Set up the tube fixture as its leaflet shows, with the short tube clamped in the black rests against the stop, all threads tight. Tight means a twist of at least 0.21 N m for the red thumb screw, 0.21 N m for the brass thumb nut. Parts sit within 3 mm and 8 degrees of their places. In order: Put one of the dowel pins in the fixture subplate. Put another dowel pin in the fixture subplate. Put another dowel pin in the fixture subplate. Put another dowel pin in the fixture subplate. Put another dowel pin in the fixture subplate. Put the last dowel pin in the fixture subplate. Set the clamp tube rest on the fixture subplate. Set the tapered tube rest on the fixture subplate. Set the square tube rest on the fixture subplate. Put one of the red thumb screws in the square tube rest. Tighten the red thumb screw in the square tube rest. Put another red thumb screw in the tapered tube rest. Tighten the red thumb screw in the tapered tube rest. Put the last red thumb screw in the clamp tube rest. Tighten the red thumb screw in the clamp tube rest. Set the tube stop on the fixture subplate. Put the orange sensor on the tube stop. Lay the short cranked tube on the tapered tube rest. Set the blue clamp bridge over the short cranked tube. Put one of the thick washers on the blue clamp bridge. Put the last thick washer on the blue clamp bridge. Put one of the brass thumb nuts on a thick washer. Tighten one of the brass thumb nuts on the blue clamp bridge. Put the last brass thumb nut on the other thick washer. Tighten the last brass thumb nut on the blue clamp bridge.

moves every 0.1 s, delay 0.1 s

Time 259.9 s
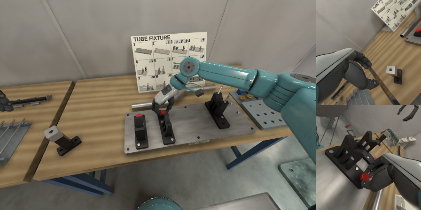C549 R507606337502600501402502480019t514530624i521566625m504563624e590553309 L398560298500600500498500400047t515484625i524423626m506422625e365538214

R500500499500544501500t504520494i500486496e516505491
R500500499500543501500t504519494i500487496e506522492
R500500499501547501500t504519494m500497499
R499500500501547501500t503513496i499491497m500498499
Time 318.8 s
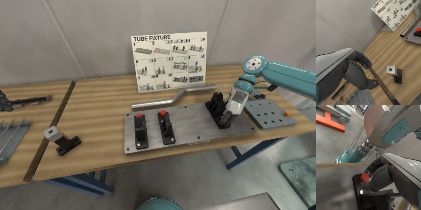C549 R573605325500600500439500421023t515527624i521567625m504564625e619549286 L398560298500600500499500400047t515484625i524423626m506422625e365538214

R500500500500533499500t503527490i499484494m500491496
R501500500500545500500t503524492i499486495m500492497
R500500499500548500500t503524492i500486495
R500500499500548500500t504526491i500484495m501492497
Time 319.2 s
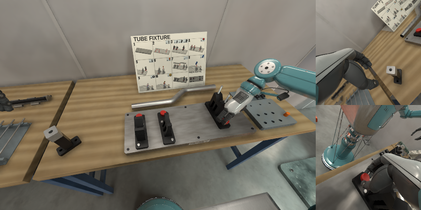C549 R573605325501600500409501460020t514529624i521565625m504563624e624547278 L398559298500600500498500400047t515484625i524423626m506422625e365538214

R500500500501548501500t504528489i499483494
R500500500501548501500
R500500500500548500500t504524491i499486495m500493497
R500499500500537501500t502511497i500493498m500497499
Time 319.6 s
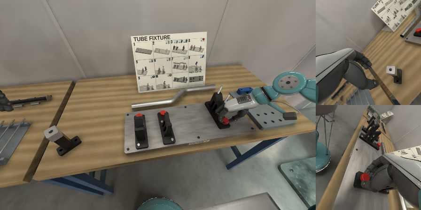C549 R573605325502600500404502529019t514530624i521565625m504563624e631541263 L398559298500600500498500400047t515484625i524423626m506422625e365538214

R500499500501521501500t500499500i501500500m501500500
Rt500499500i500501500m500501500
R499500500500502500500t500499500i500501500m500502500
Rt500499500i500502500m500502500
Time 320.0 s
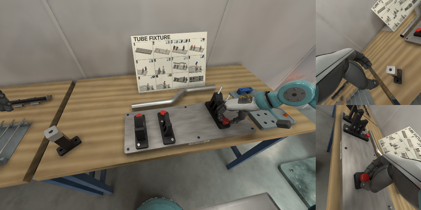C549 R573605325501600500416501554023t514527624i522567625m504564625e633538257 L398559298500600500499500400047t515484625i524423626m506422625e365538214

Rt500498500i500503500m500503500
Rt500497500m500503500
Ri500501500
R501500500500488500500i500499500m500502500
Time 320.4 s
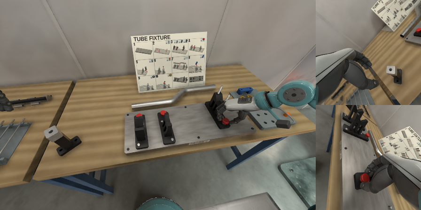C549 R573605325501600500416501555029t514524624i522569625m504567625e633538257 L398559298500600500499500400047t515484625i524423626m506422625e365538214

R501500500500470500500t501499500i500500501m500502500
R500500500499457500500m500502500
R499500500499451500500i500501500
R500500500500449500500i500501500e484514539
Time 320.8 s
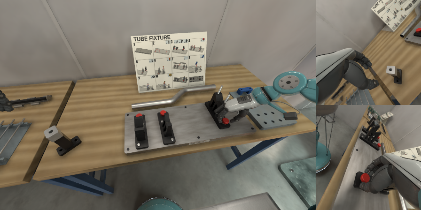C549 R573605325501600500400501501031t514523624i522570626m504570625e630543267 L398559298500600500499500400047t515484625i524423626m506422625e365538214

R500500501500448500500
R500500501500448499500t501504500i500495500m500496500
R500500500499449499500
R500499500499460499500i500494500m500496501
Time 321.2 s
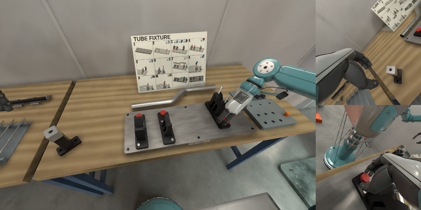C549 R573605325500600500421500439028t515525624i522568626m504568625e624547279 L398559298500600500499500400047t515484625i524423626m506422625e365538214

R500500500500482499500t500503501i500499500m500496501
R501501500500507499500t500504500i499496499m500499500e503495497
R501501500500530499500t501514496i499490497m500497498
R500500500500543499500t502516495i499489497m500497498
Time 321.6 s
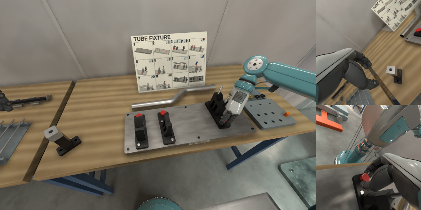C549 R573605325500600500430500428023t515527625i521566626m504565626e620549285 L398559298500600500498500400047t515484625i524423626m506422625e365538214

R500500500500548500500t502518495i499486496m500494498
R500500500501548500500t503519494i499485495m500494498
R500500500501548500500t503520494i499484495m500494498
R501500501501548500500t503521493
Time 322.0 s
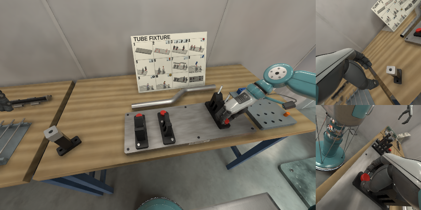C549 R573605325502600500400502490020t514529624i521564625m504563625e628545272 L398559298500600500498500400047t515484625i524423626m506422625e365538214

R501500501501548500500i499484495
R501499500501540501500t502512497i499491498m500497499
R500499500501524501500t500501500i500499500m500499500
R500500501500502500500t500499500i500501500m500501500
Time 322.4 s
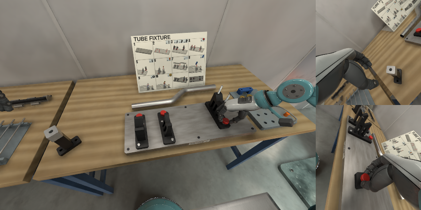C549 R573605325501600500415501552021t514528624i521565626m504563625e633538257 L398559298500600500499500400047t515484625i524423626m506422625e365538214

R501500501500477500500t500498500m500502500
R501500500500459500500t500498500i500502500m500503500
R500501500500451500500t500497500i500502500m500503500
R499501500499449500500t500497500i500503499m500504500e484514540
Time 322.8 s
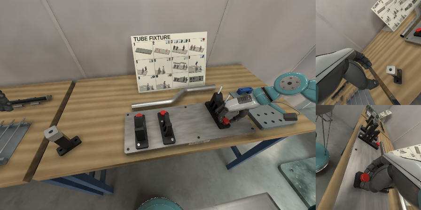C549 R574605325501600500401501514026t514526624i521568626m504566625e632541262 L398559298500600500499500400047t515484625i524423626m506422625e365538214

R499500500499449500500
R500499501500449499500t501505500i500495500m500496500
R500500500500448499500t501507499i499495500m500498500
R500500500500455499500t501501500i499500500m501500500
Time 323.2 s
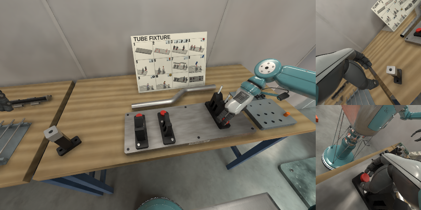C549 R573605325500600500419500442026t514526624i521567626m504567625e624547279 L398559298500600500499500400047t515484625i524423626m506422625e365538214

Rt500501500i500498500m501500500
R500500500500503499500t501516496i500488497m500494499
R500500500500526499500t503530489i499479493m500489496
R500501500500541499500t504537484i499475490m500488495
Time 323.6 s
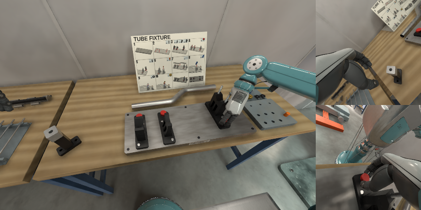C549 R573605325501600500427501432020t515529624i521565625m504563624e621549283 L398559298500600500498500400047t515484625i524423626m506422625e365538214

R500500500500547500500t504532486i499478491m500492496
R500500500500548500500t504529488i499479492m500492497
R500500500501548500500t506526491i497482494m501493498
R500500500501547500500t506522493i497485495m501495499
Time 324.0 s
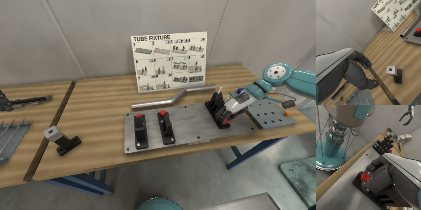C549 R573605325502600500400502496019t513530624i523564625m504563624e629544268 L398559298500600500498500400047t515484625i524423626m506422625e365538214

R500500500501547501500t505518494i498487496m501496499
R500500500501543501500t503512497i499491498m500498499
R500500500500528501500t500503499i500498499m500499499
R500500500500507501500t499500500i501500500m500501500
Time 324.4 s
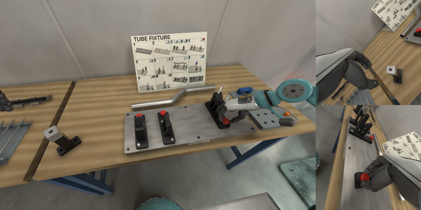C549 R573605325501600500413501549020t514529624i522565626m504564625e633539258 L398559298500600500499500400047t515484625i524423626m506422625e365538214

R500501501500481500500t499499500i500501500m500501500
R500501501500462499500t499499500i500502500m500502500
R499500500499452500500t500498500i500502500m500503500
R499499500499449500500t500494499i500505499m500506500e485513539
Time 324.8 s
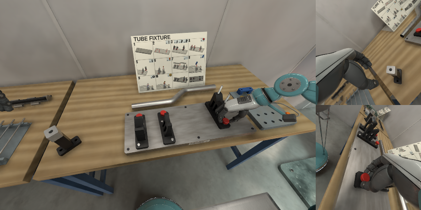C549 R574605325502600500402501518024t513527624i522568626m504565625e632541262 L398559298500600500499500400047t515484625i524423626m506422625e365538214

R500500500499449500500t501495500i499504500
R500499501500449500500t502504501i499496500m500498501
R499500500499449500500t502505501i499496500
R500500500499452499500t501505500i500494500
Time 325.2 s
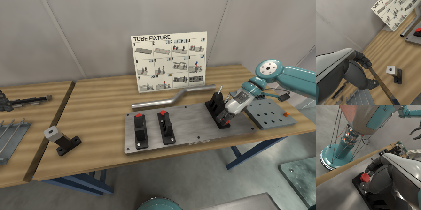C549 R573605325500600500416500445028t515525625i521569626m504568625e625546278 L398559298500600500499500400047t515484625i524423626m506422625e365538214

R500500500500472499500t500504499i500497499
R500500500500497499500t501514496i500491498m501497498
R500500500500522499500t502524492i499485495m501493497
R500500500500539499500t503528490i499482494m500492497
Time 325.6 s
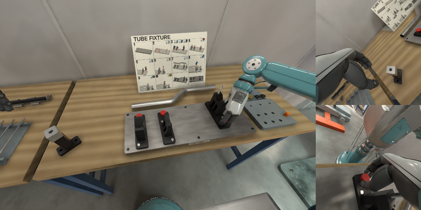C549 R573605325501600500434500425021t515529624i521565625m504565625e619549286 L398559298500600500498500400047t515484625i524423626m506422625e365538214

R500500500501547500500t503527490
R500500500501548500500t504527490i499482494
R500500500500548500500t503525491i499483494
R500500500500547500500t503523492i499485495m501495498
